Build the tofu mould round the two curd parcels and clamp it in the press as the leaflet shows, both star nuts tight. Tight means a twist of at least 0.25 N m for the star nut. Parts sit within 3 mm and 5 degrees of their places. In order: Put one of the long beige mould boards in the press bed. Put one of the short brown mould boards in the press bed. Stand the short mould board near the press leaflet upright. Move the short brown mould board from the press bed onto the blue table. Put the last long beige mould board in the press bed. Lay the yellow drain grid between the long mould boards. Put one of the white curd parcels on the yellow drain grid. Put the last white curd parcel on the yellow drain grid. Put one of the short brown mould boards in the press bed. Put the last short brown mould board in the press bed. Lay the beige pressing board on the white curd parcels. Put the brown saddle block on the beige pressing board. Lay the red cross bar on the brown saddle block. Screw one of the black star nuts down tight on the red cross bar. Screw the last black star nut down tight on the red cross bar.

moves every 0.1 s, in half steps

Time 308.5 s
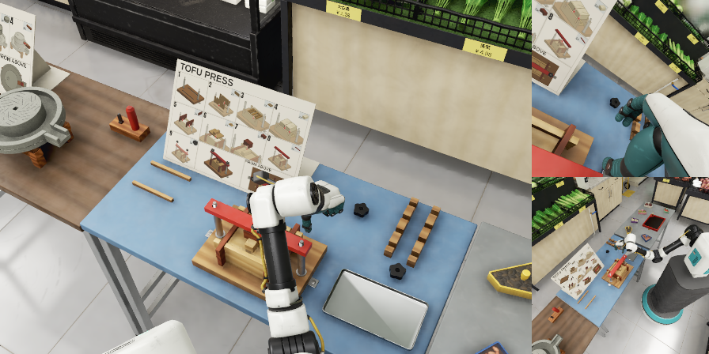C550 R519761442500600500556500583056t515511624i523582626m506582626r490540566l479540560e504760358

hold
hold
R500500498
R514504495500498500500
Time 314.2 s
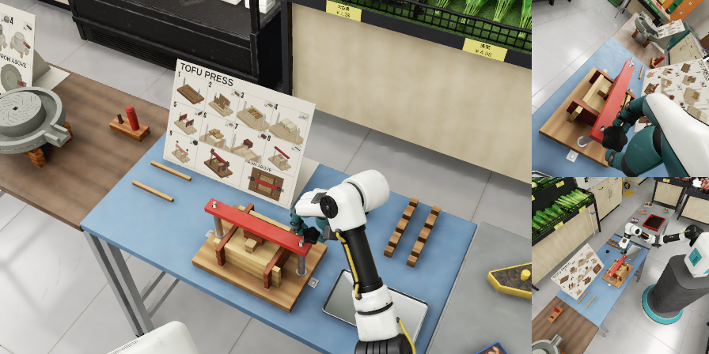C550 R514759431500600500412500548032t515522624i524570626m506568625r490543556l478542551e545753353

R460498498500474500500t502521495m500491497
R480504497500486500500m500491497
hold
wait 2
R498500500
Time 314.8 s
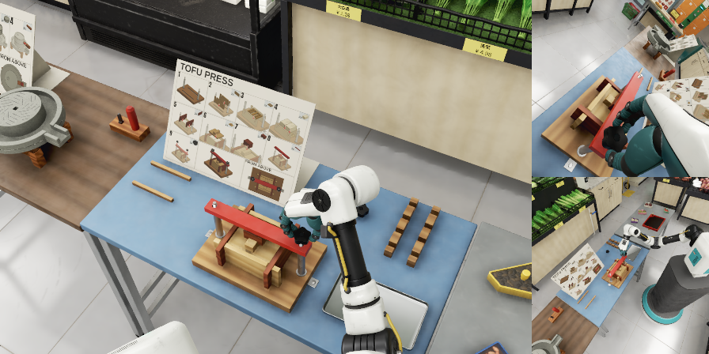C550 R510760430500600500408500540033t515522624i524570626m506568625r490543556l478542551e539754357

hold
R498506500
R498514500
R498516500
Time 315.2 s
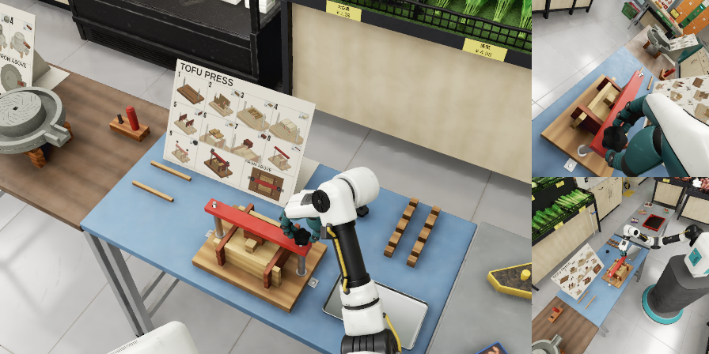C550 R510762431500600500408500540033t515522624i524570626m506568625r490543556l478542551e539754356

R498514500
R496510500
R496510498500508500500
R498506498500546500500
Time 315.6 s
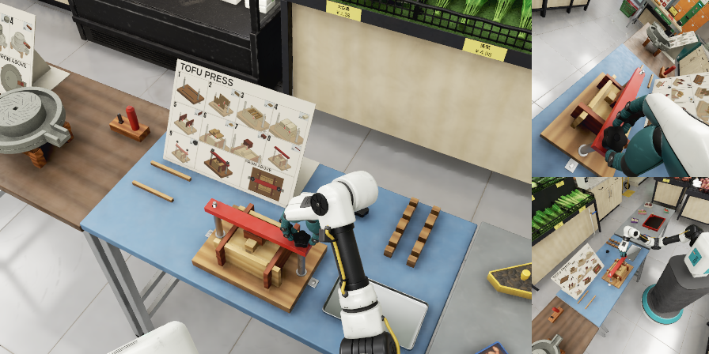C550 R510764431500600500411500545032t515521624i524569626m506568625r490543556l478542551e538755355

R498502500500588500500
R496502500500604500500t502525493i498487496m500490496
R496500500500602500500t503528492i498486496m500489496
R496500498500574500500t504531491i498485496m500488496
